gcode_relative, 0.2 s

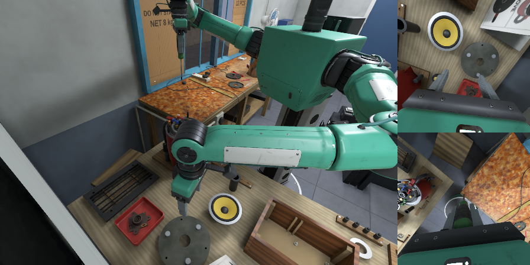R 499 -295 402, 0 0 -100, -26 -97 0, 29. L 710 260 150, 0 0 -100, 79 61 0, 73. Base. Camera 837 516 602, -39 -69 -61, -88 46 4

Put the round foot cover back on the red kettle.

T1 G91 G1 X0.0 Y0.0 Z0.0 A0.0 B0.0 C0.0 S0.0
T2 G91 G1 X6.4 Y10.8 Z-37.9 A0.0 B0.2 C1.7 S73.1
